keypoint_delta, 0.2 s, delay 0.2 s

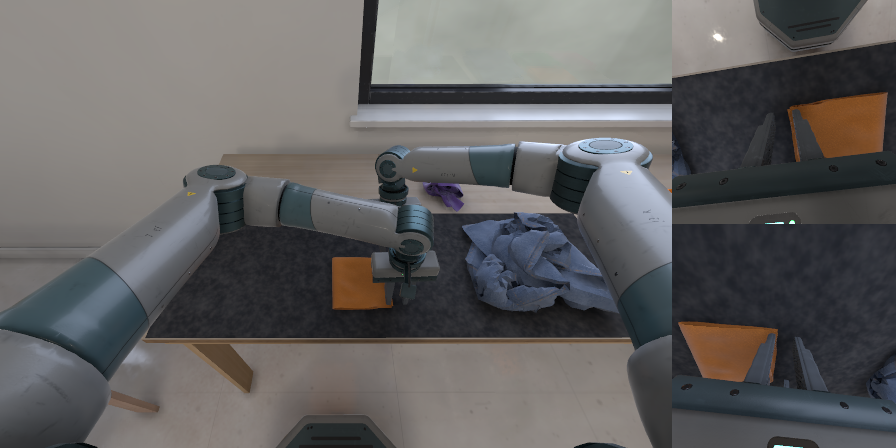R 146 629 429, 6 94 -33, 100 -6 0, 28. L 147 631 309, 6 100 0, -100 6 0, 28. Base. Head 0 49. Camera 657, 0 76 66, 100 0 0

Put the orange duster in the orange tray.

R501500500502501500502500500 L500500500503501500503500500 B500500500
